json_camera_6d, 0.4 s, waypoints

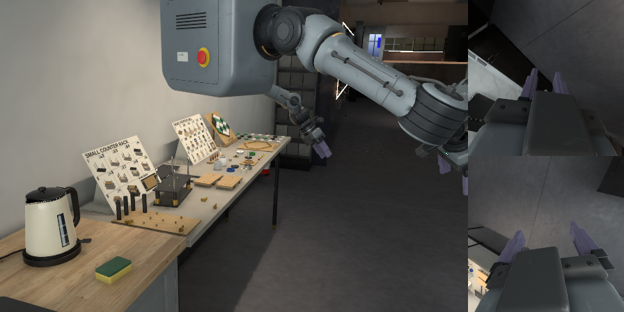R 637 66 1077, 34 77 54, 15 52 -84, 94. L 404 -7 1666, 57 81 11, -32 10 94, 33. Base. Camera 690, 2 -96 -26
{"right": {"position": [0.637, 0.066, 1.077], "rotation": [0.926, -0.371, -0.062, 0.154, 0.524, -0.838], "gripper": 0.094}, "left": {"position": [0.404, -0.007, 1.666], "rotation": [-0.754, 0.576, -0.316, -0.319, 0.099, 0.942], "gripper": 0.033}, "base": [0.000, 0.000, 0.000]}

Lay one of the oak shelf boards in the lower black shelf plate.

{"right": {"position": [0.624, 0.054, 1.215], "rotation": [0.940, -0.339, -0.032, 0.195, 0.612, -0.767], "gripper": 0.094}, "left": {"position": [0.404, -0.008, 1.666], "rotation": [-0.753, 0.577, -0.316, -0.319, 0.099, 0.943], "gripper": 0.033}, "base": [0.000, 0.000, 0.000]}
